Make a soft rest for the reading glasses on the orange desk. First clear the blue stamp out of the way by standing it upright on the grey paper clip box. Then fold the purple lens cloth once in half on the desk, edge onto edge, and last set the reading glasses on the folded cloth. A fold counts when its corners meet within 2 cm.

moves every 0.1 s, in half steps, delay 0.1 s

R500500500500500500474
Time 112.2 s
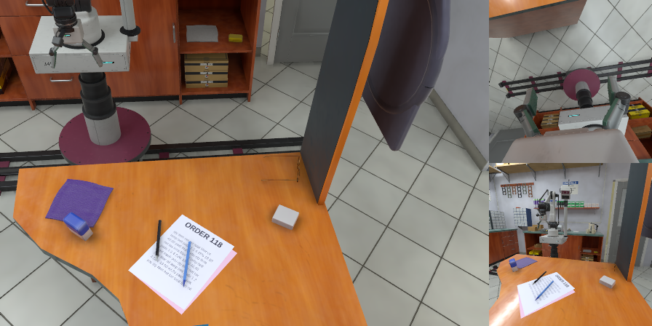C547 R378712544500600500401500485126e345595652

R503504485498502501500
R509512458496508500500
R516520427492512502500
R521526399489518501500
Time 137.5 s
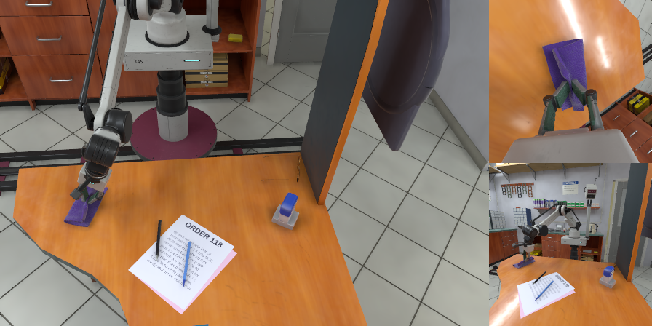C547 R399769450466594506408466517005e428663562

hold
hold
hold
R499500498500500500531
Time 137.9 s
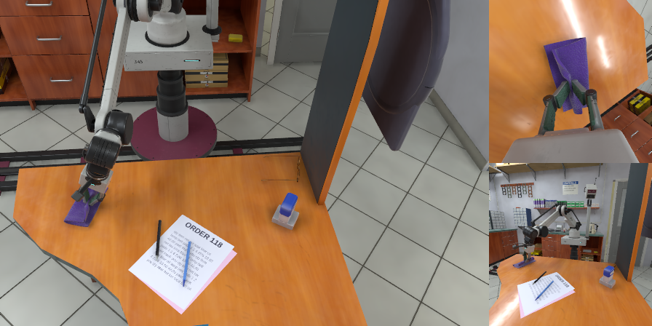C547 R399770450467594506408466517005e428663562

hold
hold
hold
hold
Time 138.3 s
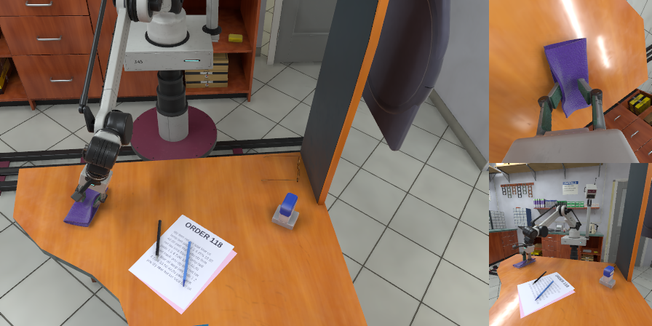C547 R399770450467594506408466517036e428663562

hold
R504488500499500498500
R511470499498500492500
R517444497497500486500
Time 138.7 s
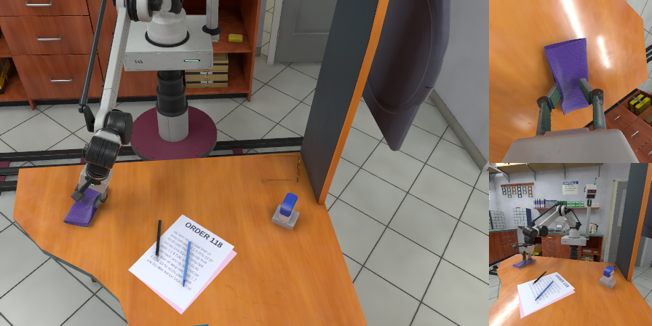C547 R400768450468595506407467517036e428661563

R523424496497500479500
R526420497496500477500
R523432496496500480500
R515454498497500486500
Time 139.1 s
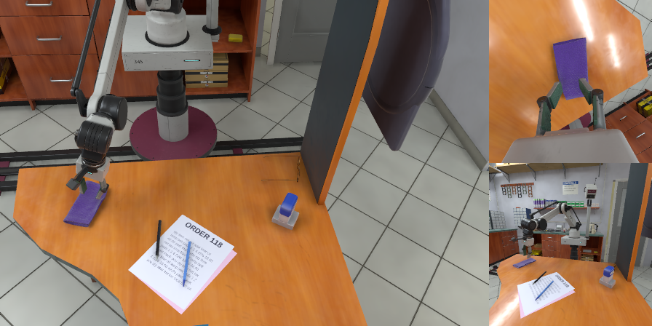C547 R403756450478598504404478518036e427656566

R508478498
hold
hold
hold
R525500509501500497485
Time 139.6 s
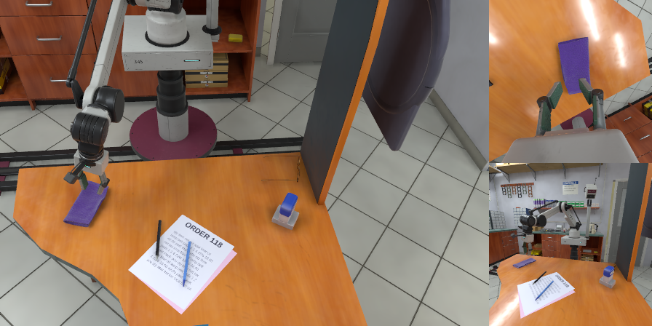C547 R405752449483598503403483518036e426652568

R555500517503500494500
R592498529507498492500
R612498536508498489500
R624498541507498487500
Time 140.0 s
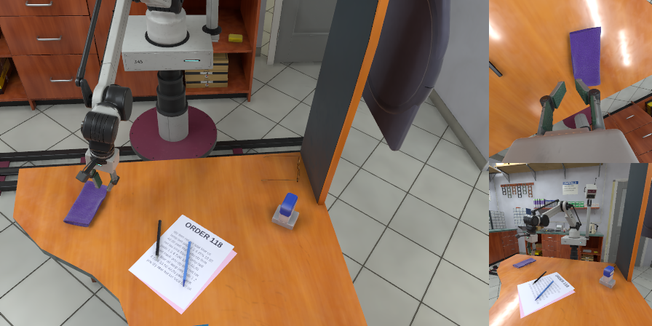C547 R418752453487599506402486517021e431649569

R629498543507498487500
R629500543508496486500
R631500542508496486500
R629500543508498486500
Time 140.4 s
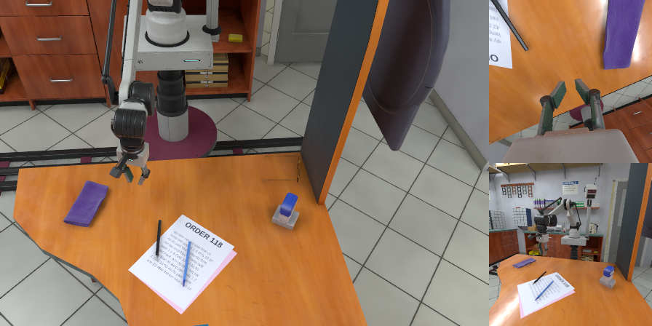C547 R441752461495599509401493515021e439644572

R629498543508498486500
R629498543508498486500
R629498543507496484500
R629498543507498484500
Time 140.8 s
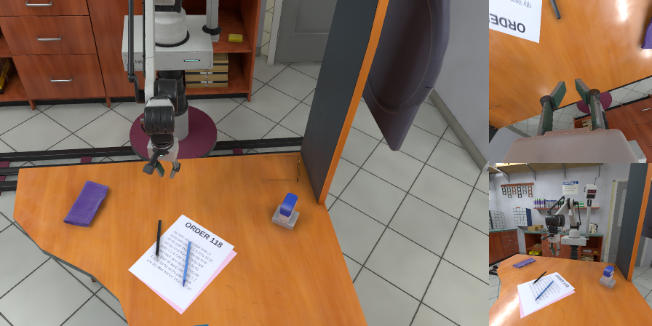C547 R461752467501599513401499513021e445642574

R629498543507498484500
R629498543510498485500
R629498543510496485500
R628498541508496486500
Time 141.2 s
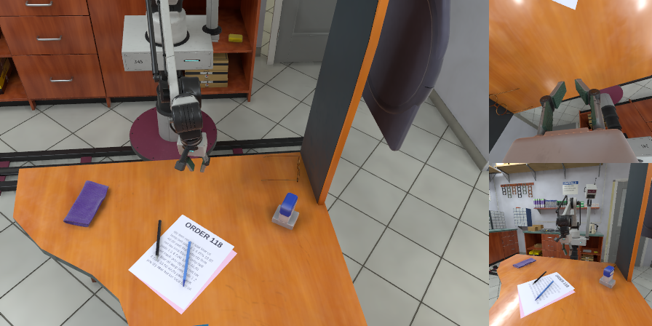C547 R487751475511598519401508512021e455641577

R629498543508498486500
R629498543508498486500
R629500543507498484500
R628498541507498484500
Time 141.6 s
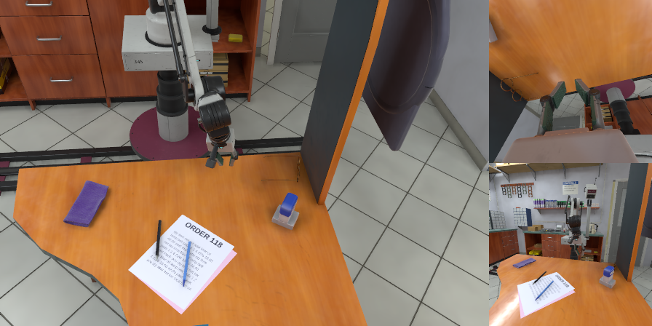C547 R509751483518596523402516511021e463642578

R629498543507498484500
R629498543508498486500
R628500541508498486500
R628502536507498487500
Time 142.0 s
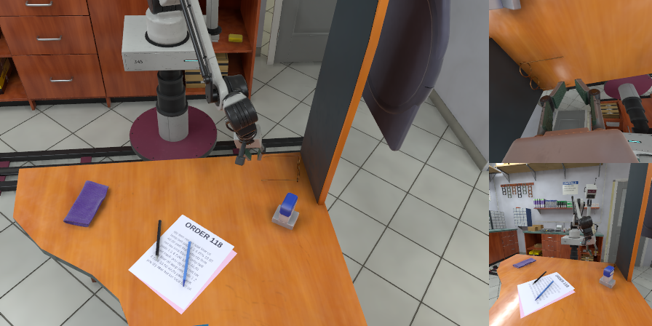C547 R529751489524593527403522510021e469644579

R626508533507498487500
R621520524504498491500
R612530513503498494500
R593532503
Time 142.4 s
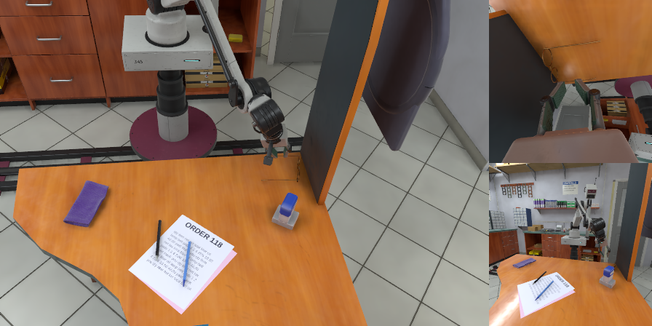C547 R554754494530590531404528510021e480652579

R570528498
R539518496
R518510499
hold
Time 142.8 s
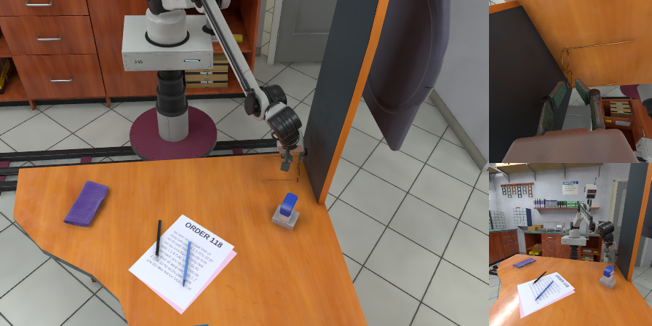C547 R563757494530590531405529509021e485658578

hold
hold
R511514499499502498500
R520530498500504500500
R521542497
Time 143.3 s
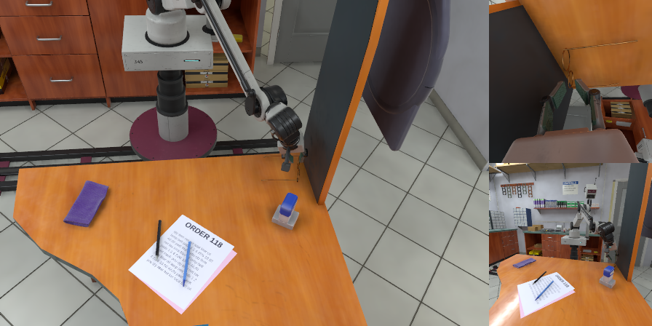C547 R564759494531590531405529510021e486660577

R515546498500502500500
R506544499
R502540499
R500526500
